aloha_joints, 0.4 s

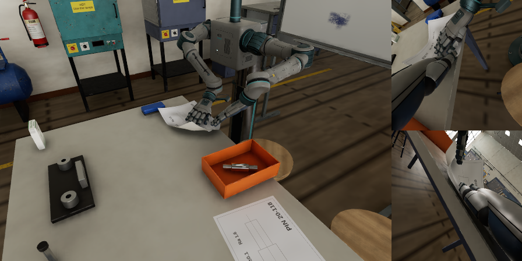R joints 92 -20 62 70 20 63 -105, 525 292 834, 33 7 -94, 82 47 33, 25, tips 49 105 74, 27 140 91, 4 150 97, -18 142 92, -40 120 81. L joints 130 84 47 83 -37 -89 -37, 478 477 920, -11 18 -98, -53 83 21, 26, tips 55 -103 75, 27 -140 92, 4 -149 97, -17 -142 92, -40 -120 81. Torso joints 773. Camera 1102 1032 1492, -48 -65 -59, -80 60 -2
[2.262, 1.469, 0.825, 1.450, -0.650, -1.561, -0.653, 0.28, 0.055, -0.103, 0.075, 0.027, -0.140, 0.092, 0.004, -0.149, 0.097, -0.017, -0.142, 0.092, -0.040, -0.120, 0.081, 1.613, -0.343, 1.084, 1.223, 0.350, 1.099, -1.825, 0.27, 0.049, 0.105, 0.074, 0.027, 0.140, 0.091, 0.004, 0.150, 0.097, -0.018, 0.142, 0.092, -0.040, 0.120, 0.081, 0.773]

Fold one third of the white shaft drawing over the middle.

[2.189, 1.544, 0.788, 1.380, -0.494, -1.402, -0.914, 0.28, 0.055, -0.103, 0.075, 0.027, -0.140, 0.092, 0.004, -0.150, 0.097, -0.018, -0.143, 0.092, -0.040, -0.120, 0.081, 1.605, -0.350, 1.085, 1.206, 0.380, 1.093, -1.852, 0.11, 0.057, 0.104, 0.074, 0.028, 0.132, 0.100, 0.004, 0.149, 0.099, -0.018, 0.142, 0.091, -0.040, 0.120, 0.081, 0.772]
